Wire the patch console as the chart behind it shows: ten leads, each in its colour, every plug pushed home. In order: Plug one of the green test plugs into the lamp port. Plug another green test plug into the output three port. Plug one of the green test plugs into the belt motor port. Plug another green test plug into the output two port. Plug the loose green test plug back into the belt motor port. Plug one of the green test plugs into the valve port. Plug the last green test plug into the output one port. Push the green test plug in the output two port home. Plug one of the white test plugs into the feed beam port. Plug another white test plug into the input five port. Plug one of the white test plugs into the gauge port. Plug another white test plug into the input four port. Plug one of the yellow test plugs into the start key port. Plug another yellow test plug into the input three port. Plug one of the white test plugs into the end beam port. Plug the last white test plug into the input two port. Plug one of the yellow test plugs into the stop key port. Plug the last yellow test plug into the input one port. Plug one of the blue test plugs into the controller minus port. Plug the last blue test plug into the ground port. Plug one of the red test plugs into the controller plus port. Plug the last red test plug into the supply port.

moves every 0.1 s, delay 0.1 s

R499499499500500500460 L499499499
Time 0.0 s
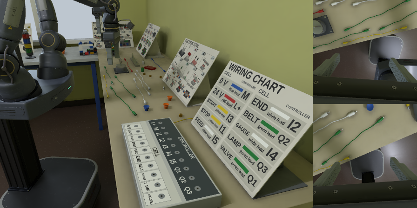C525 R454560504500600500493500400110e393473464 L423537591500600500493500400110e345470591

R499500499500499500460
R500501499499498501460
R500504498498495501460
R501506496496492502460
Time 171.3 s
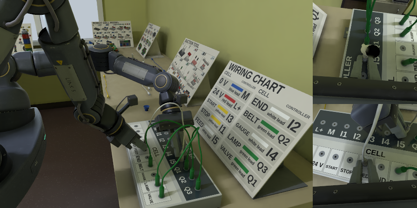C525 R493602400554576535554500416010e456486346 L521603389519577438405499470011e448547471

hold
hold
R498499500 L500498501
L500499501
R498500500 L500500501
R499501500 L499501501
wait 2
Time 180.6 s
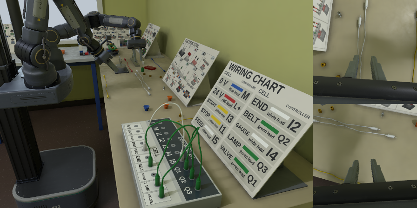C525 R448584549549582530559494419025e390467509 L472583601512592462404500472026e393524657

R513507498486491505500 L485497536514500504500
R513507497486490505500 L485497537514500504500e491487502
R513507496486490505500 L485498537514500504500
R513507496485491505500 L486497536513500504500
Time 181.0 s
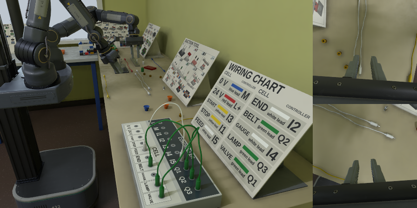C525 R453587549541589520568485429025e388469521 L466582615507597478404500472026e390518657

R513507496485491505500 L488498532512500504500
R513507496486491506500e508516528 L490499528510500503500
R514508496486491506500 L492500519508500502500
R514507497486491505500 L494499512505500502500
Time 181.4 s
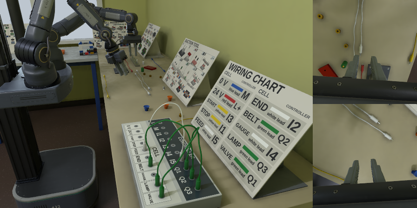C525 R459591547530595503580477445025e390477538 L461582630501600496404500472026e387513657

R513506497486491505500 L497499505503500501500
R514506496486491505500
R515506496486491505500 L499499499
R515505496486491505500
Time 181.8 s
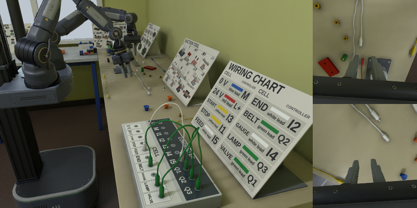C525 R464593547525596489587473459025e393482545 L460582632500600500404500472026e386513657

R514505497485491506500
R515505497485491506500
R516505498486490505500
R516505497486490505500
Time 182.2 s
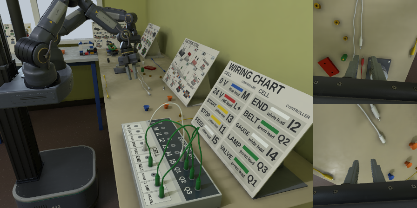C525 R471596546519594472594474476025e398491553 L460582632500600500404500472026e386512657

R515505496486491505500
R516506496486491505500
R516505496486491505500
R516504496486491505500
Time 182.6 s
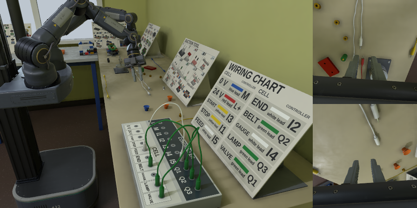C525 R479598545517587454598479497025e405504560 L460582632500600500404500472026e386512657

R515504496486491505500
R515505496486490506500
R515505497486490505500
R515505497486491505500
